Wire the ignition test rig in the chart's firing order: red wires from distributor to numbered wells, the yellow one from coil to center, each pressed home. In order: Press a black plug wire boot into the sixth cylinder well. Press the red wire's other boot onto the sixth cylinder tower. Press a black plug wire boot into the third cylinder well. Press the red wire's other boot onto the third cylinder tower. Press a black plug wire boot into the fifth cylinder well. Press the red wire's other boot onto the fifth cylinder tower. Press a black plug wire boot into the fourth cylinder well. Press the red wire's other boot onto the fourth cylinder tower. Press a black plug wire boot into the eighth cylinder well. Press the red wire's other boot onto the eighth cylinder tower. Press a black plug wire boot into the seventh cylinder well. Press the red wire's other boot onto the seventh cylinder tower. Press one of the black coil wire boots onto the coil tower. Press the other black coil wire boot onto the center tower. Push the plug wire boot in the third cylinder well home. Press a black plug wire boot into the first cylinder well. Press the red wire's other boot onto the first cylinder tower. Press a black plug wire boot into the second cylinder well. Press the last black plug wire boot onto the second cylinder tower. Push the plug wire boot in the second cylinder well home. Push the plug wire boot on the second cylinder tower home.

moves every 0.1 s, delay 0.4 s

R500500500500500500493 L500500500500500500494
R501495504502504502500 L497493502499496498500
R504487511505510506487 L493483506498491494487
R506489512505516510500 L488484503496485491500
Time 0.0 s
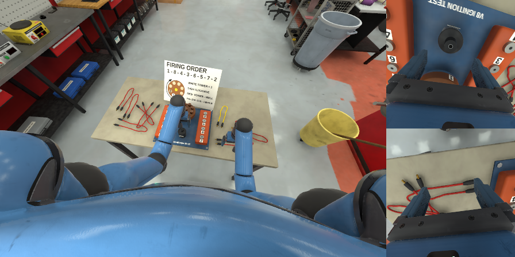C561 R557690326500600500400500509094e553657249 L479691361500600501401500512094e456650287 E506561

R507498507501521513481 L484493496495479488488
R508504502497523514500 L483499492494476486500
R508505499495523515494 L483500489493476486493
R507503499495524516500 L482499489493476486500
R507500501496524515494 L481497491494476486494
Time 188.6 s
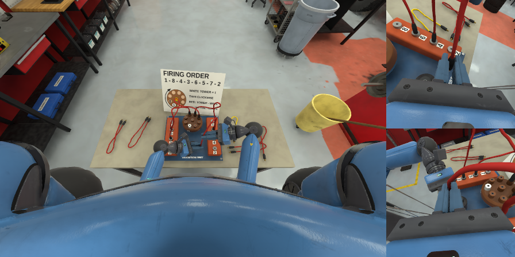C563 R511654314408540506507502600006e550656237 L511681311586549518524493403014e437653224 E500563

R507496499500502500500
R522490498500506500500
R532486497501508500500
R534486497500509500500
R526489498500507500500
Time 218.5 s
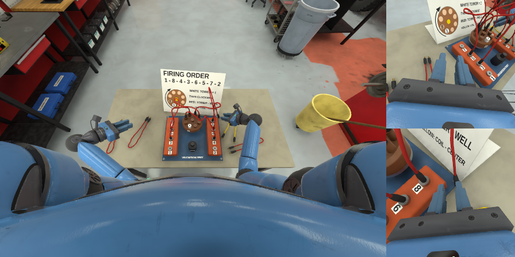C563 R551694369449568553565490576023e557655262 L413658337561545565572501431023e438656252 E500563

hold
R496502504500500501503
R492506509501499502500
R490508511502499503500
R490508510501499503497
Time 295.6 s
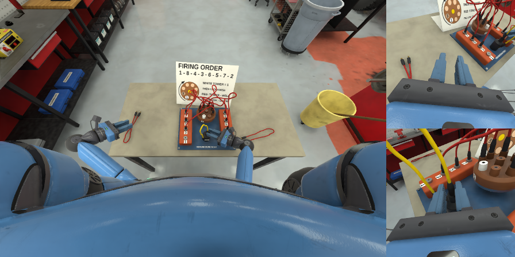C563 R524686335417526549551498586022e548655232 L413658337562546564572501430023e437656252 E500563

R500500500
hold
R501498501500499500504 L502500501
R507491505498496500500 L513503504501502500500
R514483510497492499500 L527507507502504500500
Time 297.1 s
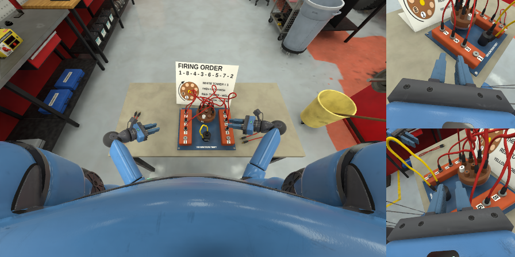C563 R553666339416538537542504591023e557656254 L450672337569551551556506418023e448656239 E500563

R542492502499513497500 L550517483506504495500
R530493496500509497500 L547516480506505495500
R515495496500505498500 L545516479505505495500
R504498498 L542517482503504495500
L534515490502503497500
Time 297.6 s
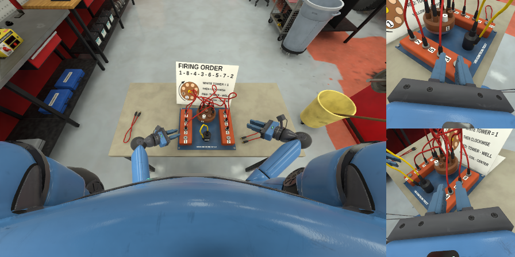C563 R579661336435543562569500573023e557656251 L479682332577545546546513412023e448654227 E500563

L526511499501502498500
L515505502
L505501501
hold
hold
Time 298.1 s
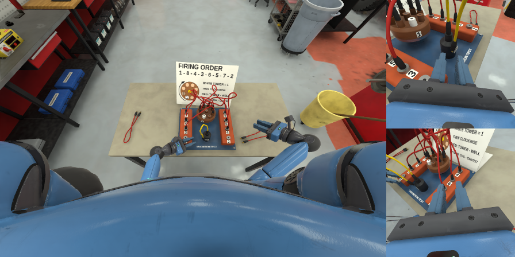C563 R585659335440544566573498568023e559656252 L502690324583536543540516410023e441653222 E500563

hold
hold
L507500503498496497500
L514499505497492494500
L517498505497491493500
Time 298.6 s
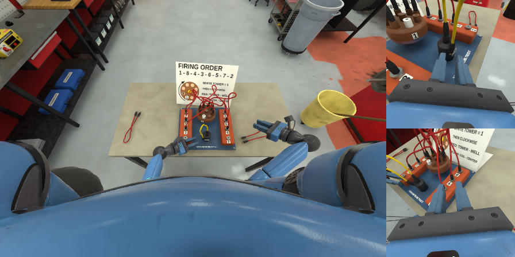C563 R585659335439544566573498568023e558656252 L504691324583535543540515410023e439653223 E500563

L517499504497491493500
L514500505498494496500
L511502507
L509503507
L507503506
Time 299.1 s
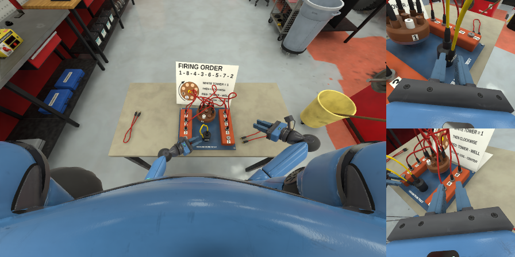C563 R585659335439544566573498568023e558656251 L510691326581530550551508414023e436653223 E500563

L505502503
L503501502
hold
hold
L500500500500500500477
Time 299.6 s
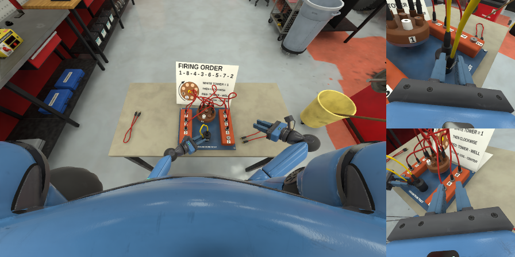C563 R585659335439544566573498568023e558656251 L515692329580529553554505416023e435654228 E500563

hold
hold
hold
hold
hold
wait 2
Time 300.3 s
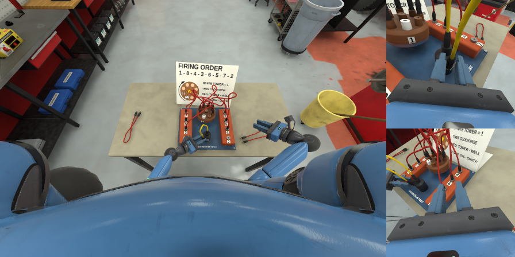C563 R585659335439544566573498568023e559656251 L516692329580529553554505416023e435654229 E500563

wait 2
L500486500
L500471499
L500459499
L500454500
L500469500
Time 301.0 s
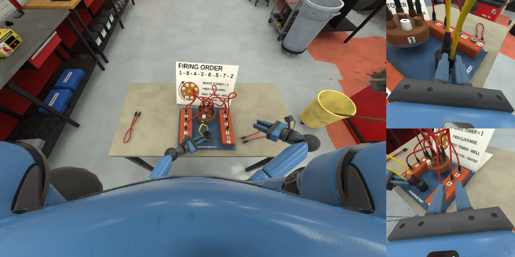C563 R585659335439544566573498568023e559656251 L516692329580529553554506416014e435654229 E500563

L500489500
hold
hold
hold
hold
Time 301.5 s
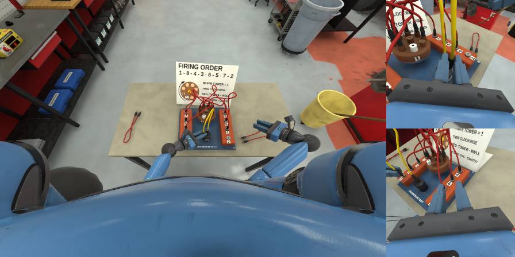C563 R585659335439544566573498568023e559656252 L516674329580530553554506416014e434653227 E500563

L495501496497503496500
L489503492494505491500
L486505492496503487500
L486505496500500485500
L486503504503495485500
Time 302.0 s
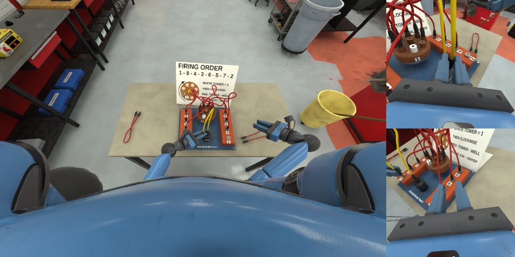C563 R585659335439544566573498568023e559656251 L516673329580529552553504416014e434653226 E500563

L486502512504489487500
L491505519504484494500
L497508523502482500500
L503509523500481505500
L506509521499482509500
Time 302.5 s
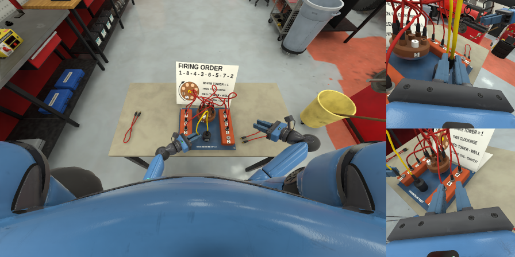C563 R585659335439544566573498568023e559656252 L508676328584509553553490416014e437653223 E500563

L505505519500482511500
L503500519500482511500
L502496517499482511500
L499492517499481511500
L496491516496482510500
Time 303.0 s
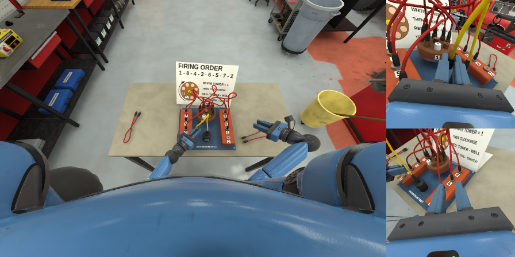C563 R585659335440544566573498568023e559656251 L508680340562512578579496438014e433654227 E500563

L496491516492484508500
L501496513488491505500
L506499512486498502500
L512499514488504498500
L517498518490508495500
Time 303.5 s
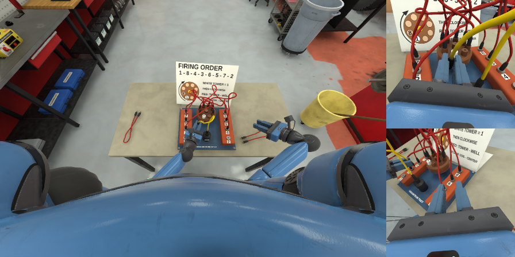C563 R585659335440544566573498568023e558656251 L508677350529524593594512468014e435655237 E500563

L517498522494508495500
L515499525498505496500
L513499526
L510499525499501499500
L508499520
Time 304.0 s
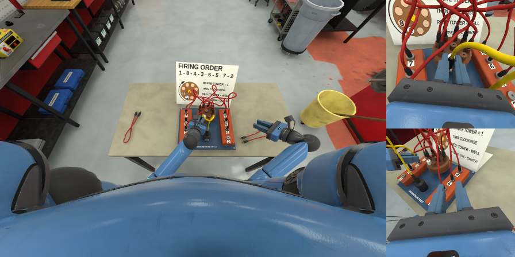C563 R585659335440544566573498568023e559656252 L514676359532543584593504463014e443656246 E500563

L506500515
L505500513
L505500513
L506500513
L505501513
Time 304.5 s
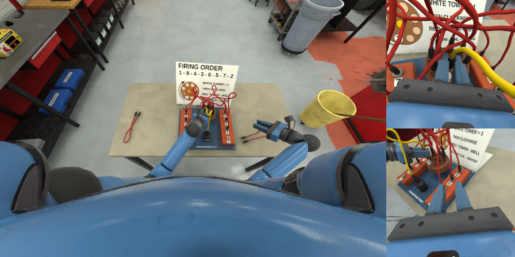C563 R585659335440544566573498568023e558656251 L520676371536544583592501460014e451656257 E500563

L503501509500500500500
R500500501
hold
hold
hold
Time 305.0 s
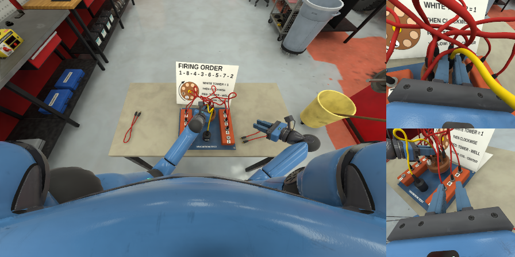C563 R585659335440544566573498568023e559656252 L522677378536543583592501460014e455654263 E500563

hold
hold
hold
hold
hold
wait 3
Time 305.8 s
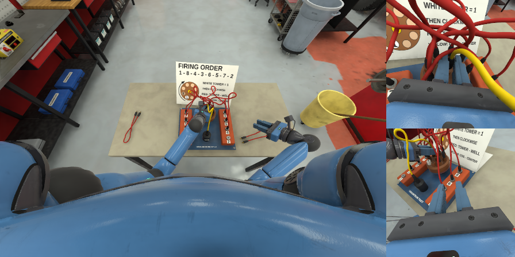C563 R585659335439544566573498568023e559656252 L523677378536543583592501460014e455654264 E500563

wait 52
L500503503
L500505504
L498504502
L496503500
L499502499
L502502499
L502502502
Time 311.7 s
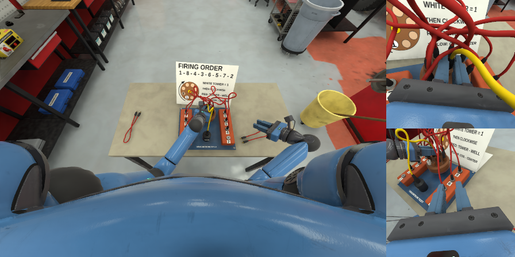C563 R585659335439544566573498568023e558656252 L523678379536543583592501460014e456654264 E500563

L501503504
L500505503
L500508501
L500508501
hold
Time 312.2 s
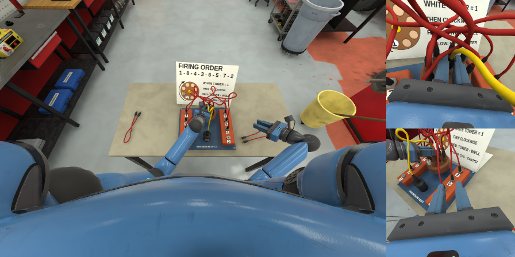C563 R585659335440544566573498568023e559656252 L523678378535543583592501460014e456654264 E500563

hold
hold
L501507501
L501510502
L501512502
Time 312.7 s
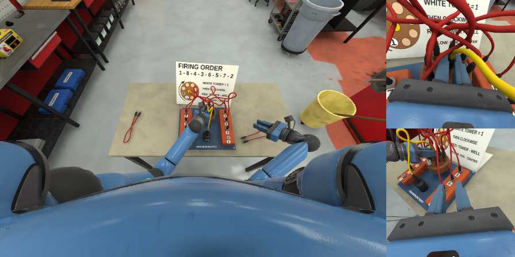C563 R585659335440544566573498568023e559656252 L523679378536543583592501460014e456654264 E500563

L501514502
hold
hold
L500505501
L500500501
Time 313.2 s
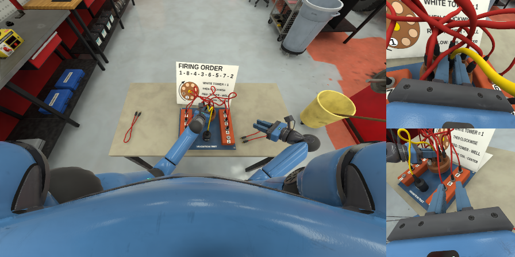C563 R585659336440544566573498568023e559656253 L523681379536542583592501460014e456654265 E500563

L501499501
L501499501500500500515
L501498501501500500506
hold
L501498501500500499500
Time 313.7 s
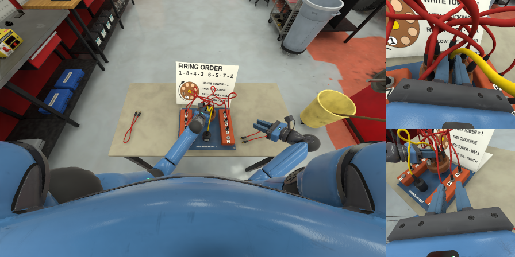C563 R585659335439544566573498568023e558656251 L522681378536544583592501460014e455654263 E500563

L499501499
L495496491
L491490482
L490488478
L492488480
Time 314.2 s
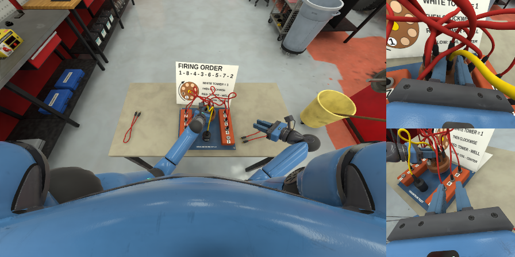C563 R585659335439544566573498568023e558656252 L523680378536543583592501460020e456654264 E500563

L496493488
L499498496
hold
hold
hold
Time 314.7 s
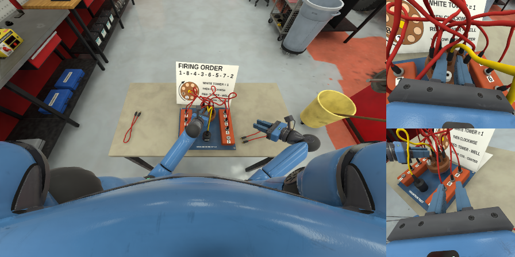C563 R585659335439544566573498568023e559656252 L519675370536543583592501460020e451656257 E500563

hold
L491489489501499502504
L481479481503498504500
L468475482506495510500
L458476489510492515500
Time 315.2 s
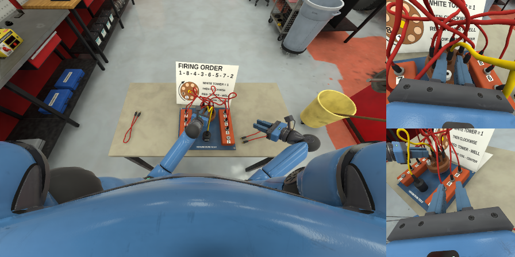C563 R585659335439544566573498568023e558656251 L519675369536543583592501460020e450656256 E500563

L456481500513491519500
L459486510515492521500
L463491516515494522500
L467495518515497523500
L470499518514501523500
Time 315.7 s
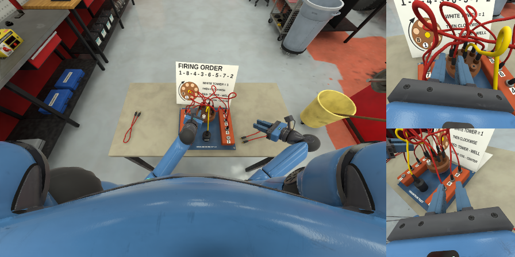C563 R585659335439544566573498568023e558656252 L503664362521538590593522469024e444656247 E500563

L472505516512505524500
L474511515511508524500
L476517513509511522500
L476520509508512520500
L475519506508512518500
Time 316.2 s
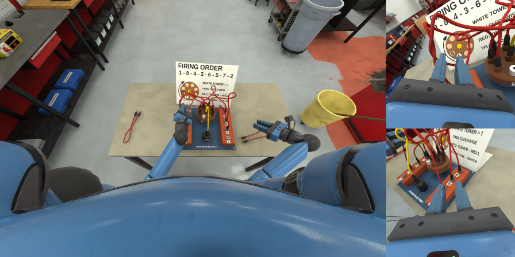C563 R585659335439544566573498568023e558656251 L485663371505517598575564485022e442656244 E500563

L474518503509513517500
L472516502510513516500
L468514504511511516500
L463513507512511518500
L458515513511511520500
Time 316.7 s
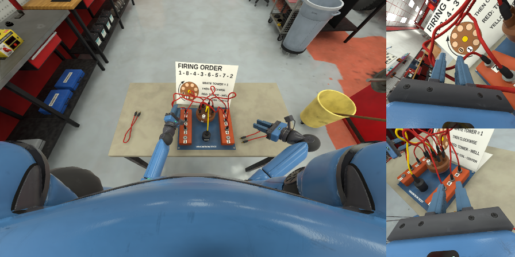C563 R585659335439544566573498568023e558656252 L473673375523506597541590485023e442656241 E500563

L453519520510511523500
L492503504499499498500 B500500500
hold
hold
hold
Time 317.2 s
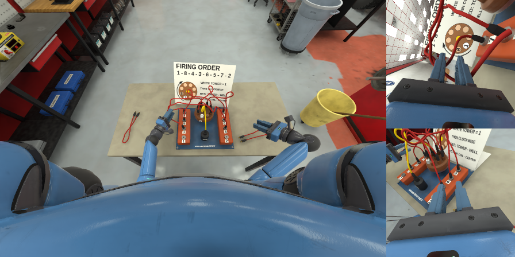C563 R583660336439543566573499568023e554656254 L463680373543499590515599494024e440657247 E500563

hold
hold
L487501507
L488501506
L489501506
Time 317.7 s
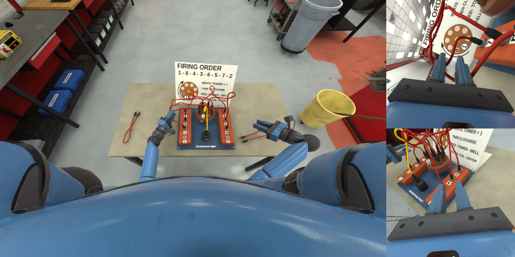C563 R584659335439544566573498568023e557656252 L467681371543499590518598492024e443656244 E500563

hold
L491500505
hold
L491501505
L491501505
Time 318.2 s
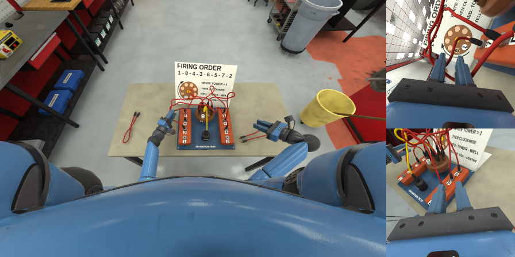C563 R584659335439544566573498568023e557656252 L467681371543499590518598493024e443656244 E500563

L492501504
hold
L489499498
L485496487
L482494480
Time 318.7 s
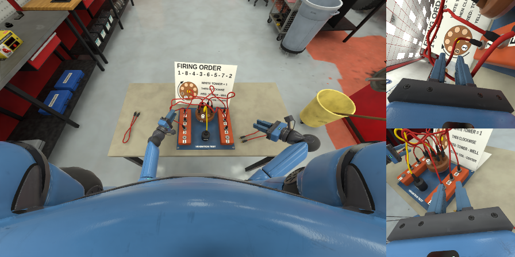C563 R584659335439544566573498568023e557656252 L468680371543499590517598493024e443656244 E500563

L481492477
L481491477
L481490476
L483492482
L486496492501499501497
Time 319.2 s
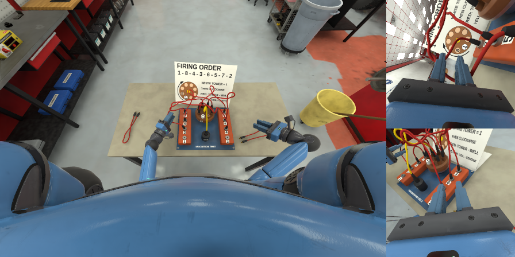C563 R584659335439544566573499568023e557656252 L465678363544499590517598493023e443656236 E500563

L488498498501499501503
hold
L490499499
hold
hold
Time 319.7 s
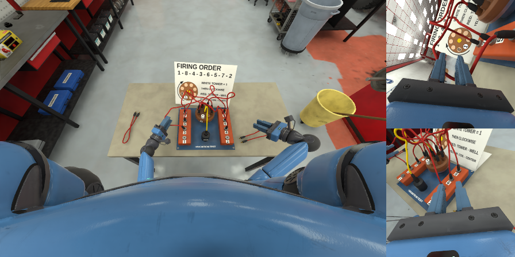C563 R584659335439544566573499568023e557656251 L462675354544498590517598493023e446654227 E500563

L491499499500499501497
hold
hold
L491499499500499501509
hold
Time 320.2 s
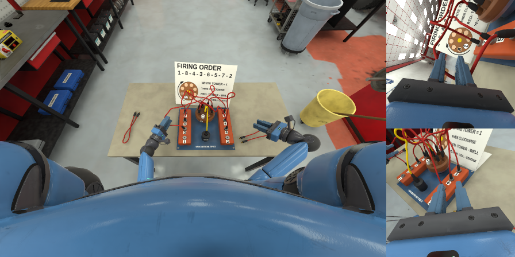C563 R584659335439544566573499568023e557656251 L462675354544498590517598494025e446654227 E500563

hold
L494499500
hold
hold
hold
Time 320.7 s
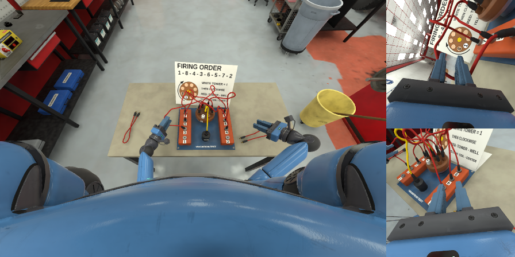C563 R585659335439544566573499568023e558656251 L462675354544499590517598493023e447654227 E500563

hold
hold
hold
hold
hold
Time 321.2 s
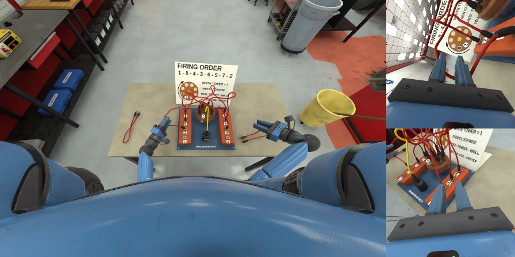C563 R585659335439544566573498568023e558656251 L461675354544499590516598493023e447654227 E500563

hold
hold
hold
hold
hold
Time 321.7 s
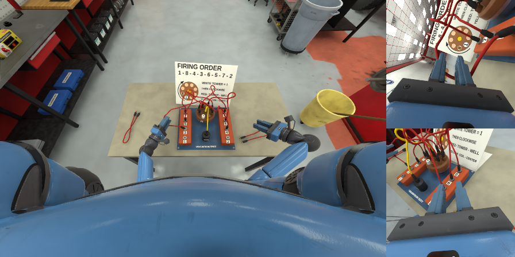C563 R585659335439544566573498568023e558656251 L461675354544499590516599493023e447654227 E500563

L501498500501505499500
L504497500501511499500
L506497499500514500500
L506498499499515500500
L506498500500514499500
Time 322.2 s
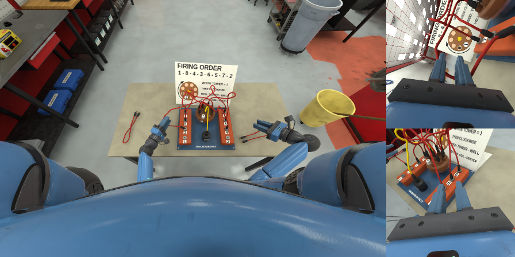C563 R585659335439544566573498568023e558656251 L461675354545499589515599493023e447654227 E500563

L507498500500514499500
L507498499500515500500
L506498498500515500500
L506499498500515500500
L506499499500515500500
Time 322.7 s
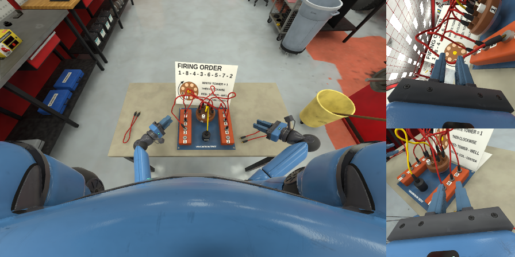C563 R585659335440544566573498568023e559656251 L465674354567499574513599490024e448656236 E500563

L506498499499514500500
L506498499499514500500
L506498498500515500500
L505498498500514501500
L503499499500508501500
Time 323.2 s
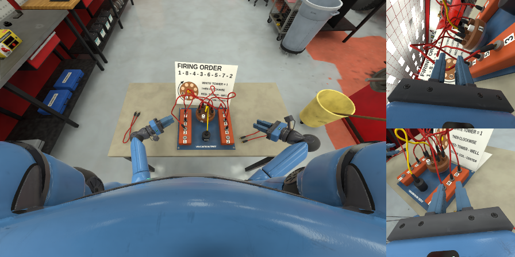C563 R585659335439544566573498568023e559656251 L468674353585499553510599486024e444656249 E500563

L501499500500503500500
hold
hold
L495501489495499498500
L492502481489498495500
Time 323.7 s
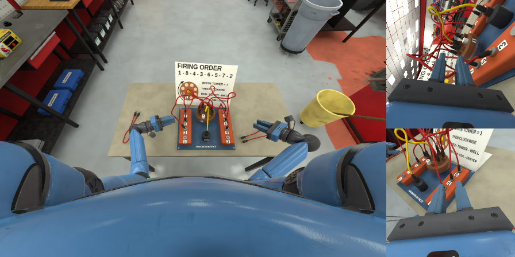C563 R585659335440545566573498568023e559656251 L470673352594499534506598484024e440655260 E500563

L496502487483497492500
L503503497478497490500
L506504502477497489500
L505505504476497489500
L503507501476496489500
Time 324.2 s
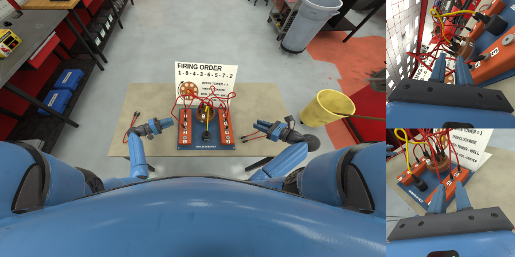C563 R585659335439544566573498568023e559656251 L468673348594499535512595473024e441656256 E500563

L500508497476496489500
L498508493476497489500
L497509490477496489500
L499510491477496490500
L502510494476496490500
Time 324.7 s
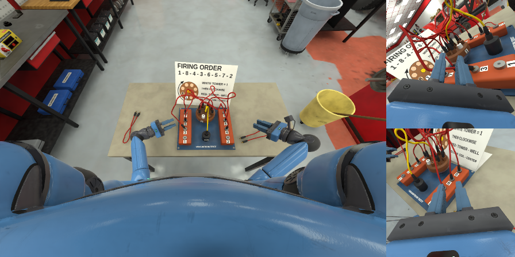C563 R585659335439544566573498568023e558656251 L471676348591497542532569435024e442656252 E500563

L505510498476496489500
L508510500477496489500
L506511501477496489500
L503511499476496489500
L499511496476497489500
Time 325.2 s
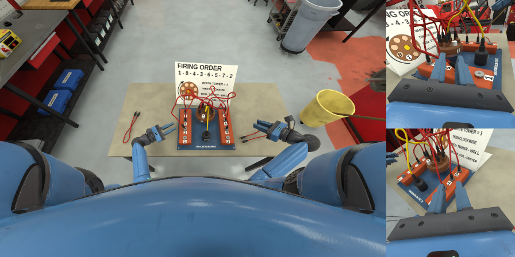C563 R585659335439544566573498568023e559656252 L470681345587501550548526416024e445656245 E500563

L496510494477497489500
L495511493477496489500
L496511494477496490500
L504510499481497491500
L510509504486497493500
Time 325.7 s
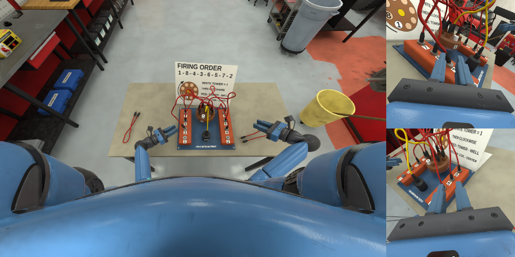C563 R585659335439544566573498568023e559656251 L472687344584506554554476419024e446656242 E500563

L508505504492498496500
hold
hold
hold
L509497510500501500500
